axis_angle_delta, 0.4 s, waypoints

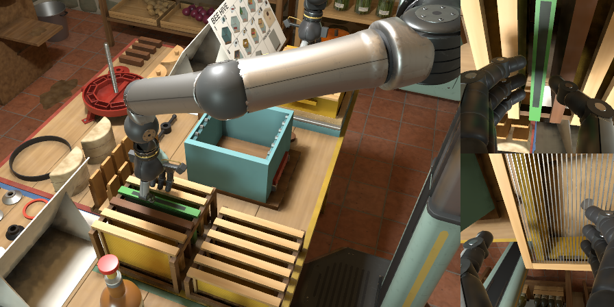R 396 -344 244, 2 18 -98, -9 -98 -18, 110, tips 0 -65 145, 23 63 147, 0 63 147, -23 63 147. L 612 319 196, 1 -6 -100, 0 100 -6, 26, tips 0 23 145, 23 -22 147, 0 -21 147, -23 -21 146. Base. Camera 135 979 1084, 27 -67 -69, -93 -37 -1

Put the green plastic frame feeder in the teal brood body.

right position: 0.0 -0.1 0.0; rotation: -0.56 -0.67 -0.49 0.5; gripper: 11.0; thumb: 0.0 0.0 0.0; index: 0.0 0.0 0.0; middle: 0.0 0.0 0.0; ring: 0.0 0.0 0.0
left position: 0.0 0.0 -3.0; gripper: 2.7; thumb: 0.0 0.0 0.0; index: 0.0 0.0 0.0; middle: 0.0 0.0 0.0; ring: 0.0 0.0 0.0
base: 0.0 0.0 0.0
